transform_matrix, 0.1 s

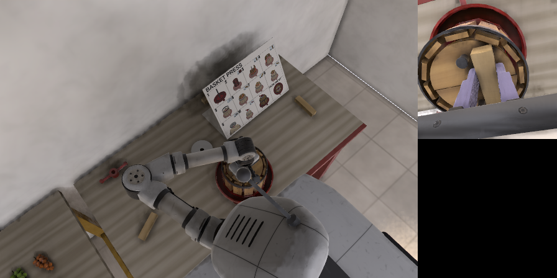R 463 -226 917, 0 1 -100, 0 100 1, 27. Base. Camera 143 94 2147, 38 -23 -90, -63 -77 -8
matrix: -1.000 0.000 -0.003 0.463 0.000 1.000 0.006 -0.226 0.003 0.006 -1.000 0.917; gripper: 0.027
base: 0.000 0.000 0.000

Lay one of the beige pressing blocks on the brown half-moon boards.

gripper: 0.044
